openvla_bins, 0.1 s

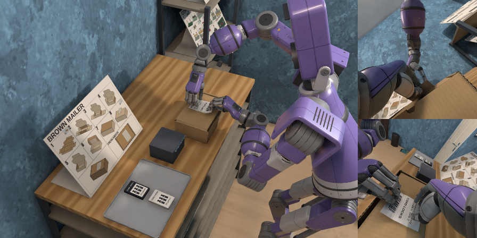R 87 -83 1759, 12 68 72, -52 66 -54, 26, tips 15 26 124, 21 67 125, 4 67 125, -12 68 122. L 154 -58 1744, -79 8 61, 40 82 41, 0, tips 15 -42 123, 20 -53 125, 4 -52 125, -13 -49 121. Base. Camera 2067, 0 -73 -68

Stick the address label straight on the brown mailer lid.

128 130 127 133 130 124 76 128 128 128 128 128 128 128 128 128 128 128 128 128 128 128 128 128 128 0 128 128 128 128 128 128 128 128 128 128 128 128 128 128 128
